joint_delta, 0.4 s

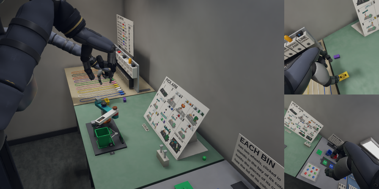R joints 93 70 -44 120 92 -103 37, 420 -301 557, 0 0 -100, 98 19 0, 23, tips 14 21 124, 15 74 125, 6 43 74, -10 40 66, -21 39 59. L joints 97 96 -126 103 71 -24 34, 437 499 171, 4 -20 -98, -98 -22 0, 30, tips 15 -15 124, 15 -78 125, 7 -43 74, -10 -40 66, -22 -39 60. Torso joints 822. Base. Camera 426 -872 788, 17 87 -47, 98 -18 1

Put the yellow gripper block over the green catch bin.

R510495498494503493500501t500500500i500500500m500500499r500500500l500500500 L354392478412177655873501t500500500i500500500m500500499r500500500l500500500 T495 B500500500
